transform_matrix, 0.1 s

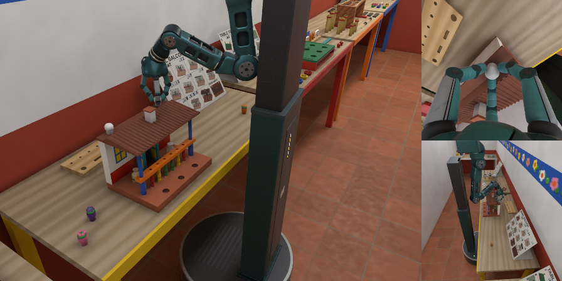R 308 93 239, 1 0 -100, -99 -17 -1, 25, tips 0 -20 152, 18 11 153, -17 10 153. Base. Camera -396 1035 774, 39 -76 -53, -89 -46 0
matrix: 0.168 -0.986 0.006 0.308 -0.986 -0.168 -0.001 0.093 0.002 -0.005 -1.000 0.239; gripper: 0.025; thumb: 0.000 -0.020 0.152; index: 0.018 0.011 0.153; middle: -0.017 0.010 0.153
base: 0.000 0.000 0.000

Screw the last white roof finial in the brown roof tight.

matrix: -0.058 -0.998 0.005 0.308 -0.998 0.058 -0.002 0.093 0.002 -0.005 -1.000 0.239; gripper: 0.009; thumb: 0.000 -0.012 0.149; index: 0.008 0.005 0.147; middle: -0.005 0.003 0.147
